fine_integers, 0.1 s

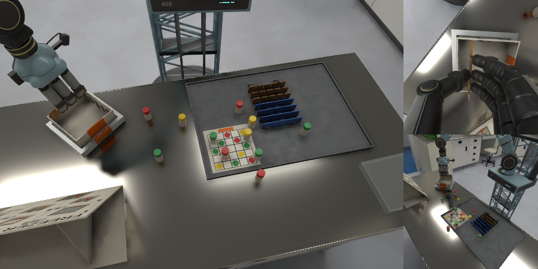R 531 -335 984, -2 7 -100, 64 77 5, 0, tips 0 -12 175, 30 10 177, 0 9 177, -30 9 177. Camera 1022 31 1583, -51 2 -86, 4 100 0
53141,-33502,98379,-10491,-29162,-998,0,0,-1189,17471,3034,959,17723,0,923,17748,-3034,898,17701

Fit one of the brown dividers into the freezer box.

53056,-33506,98263,-10523,-29259,-890,0,0,-383,17154,3034,461,17521,0,418,17557,-3034,403,17507
